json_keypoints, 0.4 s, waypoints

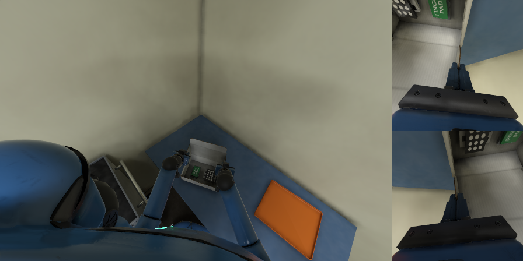R 498 -28 179, 71 3 -70, -5 100 -1, 6. L 502 212 179, 71 -6 -70, 9 100 1, 6. Base. Camera 103 23 933, 61 19 -77, 30 -95 0
{"right": {"points": [412.8, -31.3, 262.9, 499.1, -40.7, 179.0, 497.8, -14.5, 178.9]}, "left": {"points": [416.7, 218.5, 262.7, 503.2, 224.6, 178.7, 500.8, 198.5, 178.5]}, "base": [0.0, 0.0, 0.000]}

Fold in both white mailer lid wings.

{"right": {"points": [384.2, -3.9, 230.5, 481.1, -25.4, 162.2, 484.0, -5.2, 163.1]}, "left": {"points": [386.3, 192.7, 230.3, 484.3, 210.8, 162.8, 486.4, 190.9, 163.5]}, "base": [-0.1, -0.1, 0.000]}
